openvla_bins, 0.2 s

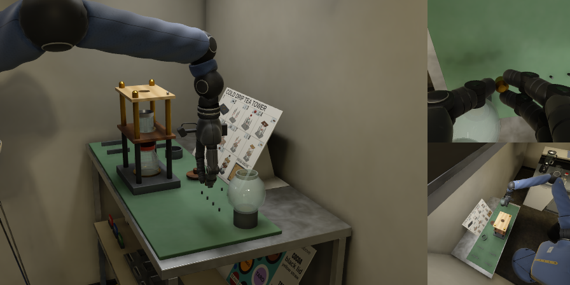R -14 97 1340, 0 94 34, -21 -33 92, 6, tips 0 -15 176, 15 15 178, -15 12 178. Base. Camera 643, 1 -95 -31

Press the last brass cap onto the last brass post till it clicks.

125 101 122 128 127 128 0 128 128 128 128 128 128 128 128 128 128 128 128
